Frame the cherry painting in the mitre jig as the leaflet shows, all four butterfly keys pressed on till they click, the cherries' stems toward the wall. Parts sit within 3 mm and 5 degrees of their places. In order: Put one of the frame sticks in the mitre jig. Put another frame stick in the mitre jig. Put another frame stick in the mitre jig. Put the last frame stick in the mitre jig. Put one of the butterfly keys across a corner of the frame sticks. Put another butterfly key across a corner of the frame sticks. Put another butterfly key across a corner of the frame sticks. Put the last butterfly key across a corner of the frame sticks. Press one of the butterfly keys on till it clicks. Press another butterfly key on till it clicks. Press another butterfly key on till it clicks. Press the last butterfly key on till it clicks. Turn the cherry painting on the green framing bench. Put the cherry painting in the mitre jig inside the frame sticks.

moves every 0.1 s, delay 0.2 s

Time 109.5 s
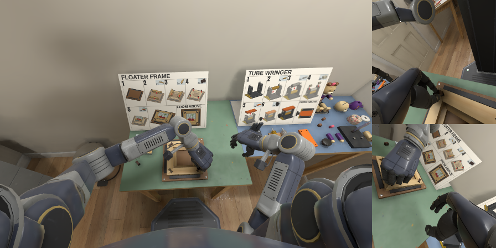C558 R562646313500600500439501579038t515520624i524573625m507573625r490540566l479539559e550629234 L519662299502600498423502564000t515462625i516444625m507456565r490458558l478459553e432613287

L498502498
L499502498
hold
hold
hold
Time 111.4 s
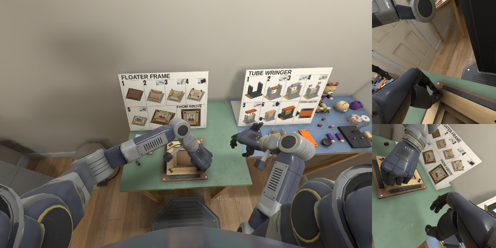C558 R562646313500600500439501579038t515520624i524573625m507573625r490540566l479539559e550629234 L519663299502600498421502562000t515462625i516444625m507456565r490458558l478459553e431614285

L500501499
Lt502491497i501507498r500499499l500499499
hold
hold
Lt501496499i501504499
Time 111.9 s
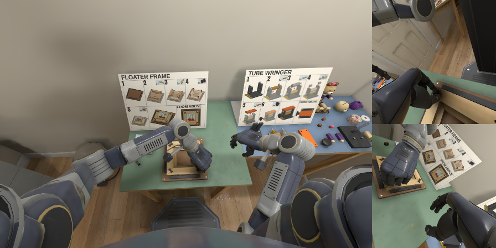C558 R562646313500600500439501579038t515520624i524573625m507573625r490540566l479539559e550629234 L519664299502600498421502562000t515462625i516444625m507456565r490458558l478459553e431614285

Lt500501500i500501500r500501501l500501501
Lt500502500i500499500
Lt500503500i500498499
Lt500504500i499496499
Lt500507500i499493500m500500502r500500502l501500501
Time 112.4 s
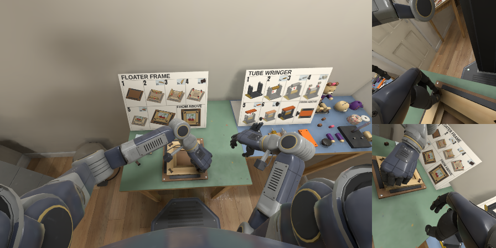C558 R562646313500600500439501579038t515520624i524573625m507573625r490540566l479539559e550629234 L519664299502600498421502562000t515463625i516443626m507456565r490458558l478459553e431614285

Lt500505500i499495500m500499504r500502503
Lm500500504r500502504l500500502
Lm499500504r500502503
Lr500500502
Lm500500502r500500502l500500502
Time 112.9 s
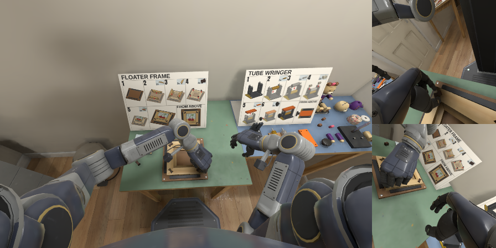C558 R562646313500600500439501579038t515520624i524573625m507573625r490540566l479539559e550629234 L519664299502600498421502562009t515469625i515436625m507455568r490460561l478459554e431614285

Lm500500502r500500502
L500499499m500500502r500499503l501501504
L499498499m500500502
L499495499m500500502
L500491498
L500487498
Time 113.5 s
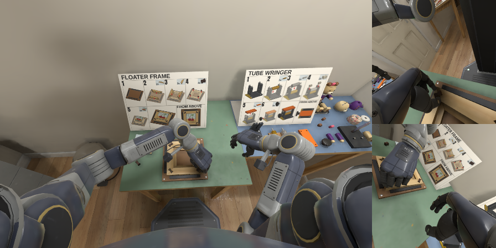C558 R562646313500600500439501579038t515520624i524573625m507573625r490540566l479539559e550629234 L519664299502600498421502562009t515470625i515436625m506456573r490460566l479460559e431614285

L499484499500499500500m500500501
L494483500500497500500
L485485502500494500500e486498495
L477489503500491500500
L472493503500487500500
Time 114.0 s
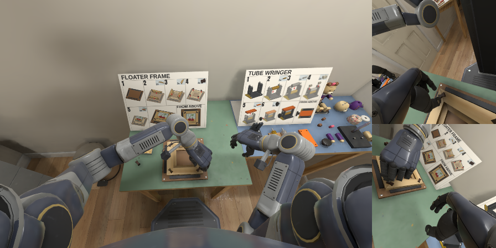C558 R562646313500600500439500579038t515520624i524573625m507573625r490540566l479539559e550629234 L517656299502600499419502559009t515470625i515436625m506456574r490459566l479460559e429613285

L470496503499485500500t500502500i500499500
L469497504500483500500
L468498503500483501500e482506465
L468499503500483501500
L469500503500483501500
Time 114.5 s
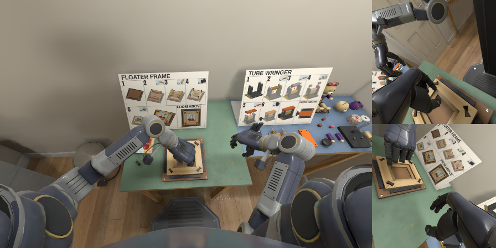C558 R562646313500600500439500579038t515520624i524573625m507573625r490540566l479539559e550629234 L501653302503600499406503535011t515471625i515435625m506456574r490459566l479460559e418617271

L469500503500483500500
L469500504500483500500
L469501504499483501500
L470501504499483501500
L470501505500483501500
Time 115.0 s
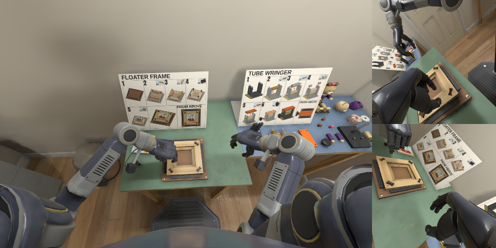C558 R562647313500600500439501579038t515520624i524573625m507573625r490540566l479539559e550629234 L484653304503600500400503502011t515472625i515435625m506456574r490459566l479460559e412619250

L469501504500484500500
L468502503500483500500
L468503503500483501500e489490477
L470504504500483501500e481483482
L470505504500483500500e478479484
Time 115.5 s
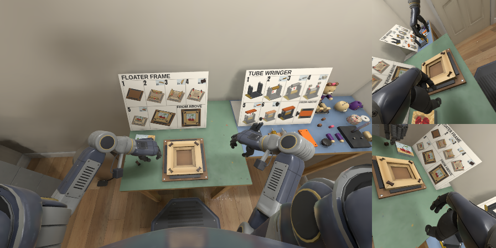C558 R562647314500600500439501579038t515520624i524573625m507573625r490540566l479539559e550629234 L467654307503600500405503470011t515472625i515435625m506456574r490459566l479460559e409618235

L470505503500483500500e478478484
L472507503500483500500e483480485
L476510502501483500500e489483485
L482513501501485500500e493487487
L491516499500488500500e495491492
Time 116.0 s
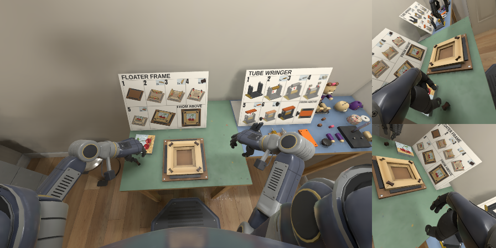C558 R562646314500600500439501579038t515520624i524573625m507573625r490540566l479539559e550629235 L450658310502600501420502440011t515472625i515435625m506456574r490459566l479460559e399607225

L497515497500492501500e496494496
L499512497500495501500e496495498
L499508498e495495501
L499506498e494494503
hold
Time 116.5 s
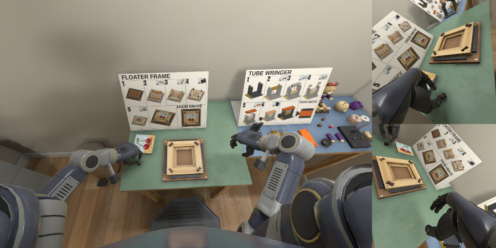C558 R562647314500600499439501579038t515520624i524573625m507573625r490540566l479539559e550629235 L446665309502600501431502427011t515472625i515435625m506456574r490459566l479460559e396602221

hold
hold
hold
L501503499501500500500e496496502
L501507499e494494504
L500508498e494495505
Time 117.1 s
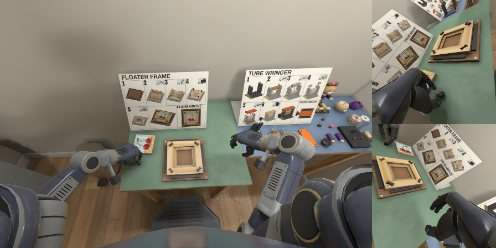C558 R562647314500600500439501579038t515520624i524573625m507573625r490540566l479539559e550629235 L446667309502600501431502427011t515472625i515435625m506456574r490459566l479460559e394601222

L500507498e494495505
L500505499e494495505
L500503499e494494506
Le494493506
L501500499
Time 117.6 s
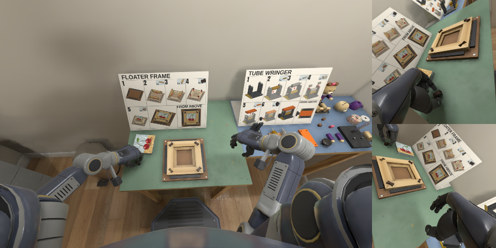C558 R562646314500600500439501579038t515520624i524573625m507573625r490540566l479539559e550629235 L446670309502600502431502428011t515472625i515435625m506456574r490459566l479460559e391597225

Le497497503
L500500499
hold
Lt500494500i500503500
Li500504501
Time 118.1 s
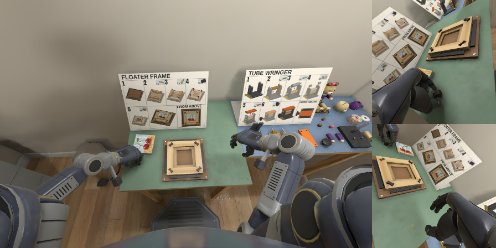C558 R562646314500600499439501579038t515520624i524573625m507573625r490540566l479539559e550629235 L446671309502600502431502427011t515472625i515435625m506456574r490459566l479460559e389595227

Lt500494499i500504500
Lt500494500i500505500
Li501507500
Lt500496500
Lt500495500i501506500
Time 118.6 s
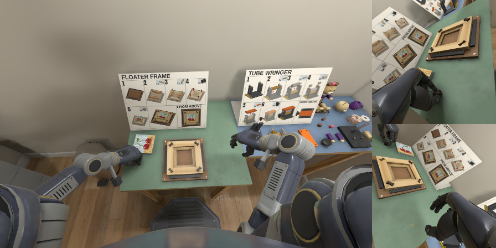C558 R562646314500600500439501579038t515520624i524573625m507573625r490540566l479539559e550629235 L446671309502600502431502427001t515464624i516441626m506456574r490459566l479460559e389595227

Lt501496498i501505498
Lt501492497i501508496m500500497r500500497l500500498
hold
Lt501490497i501509497m500500497l501500497
Lt501491498m500500497r499500497
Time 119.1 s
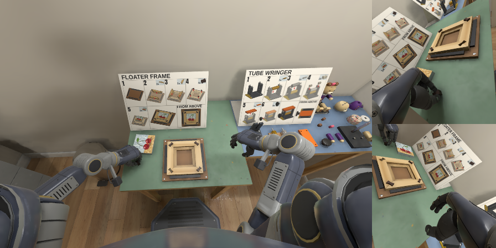C558 R562646314500600500439501579038t515520624i524573625m507573625r490540566l479539559e550629235 L446671309502600502431502428000t515462624i516444625m506456573r490459565l479460558e389595227

Lm500500497l501500498
hold
Lm500500497r500500497l500500498
hold
hold
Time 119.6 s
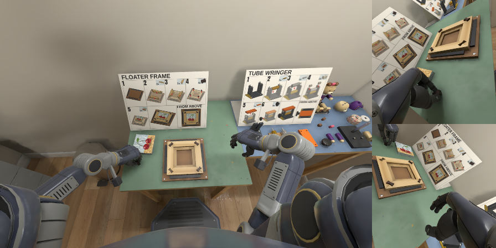C558 R562646314500600500439501579038t515520624i524573625m507573625r490540566l479539559e550629235 L446671309502600502431502428000t515462625i516444626m507456569r490460561l479460555e389595227

L501493500m500500497r500499498l500499498e497495501
L502486500e493490503
L505476499501499500500e491487503
L511468497500498500500
L524472493500498500500r500499499e499498502
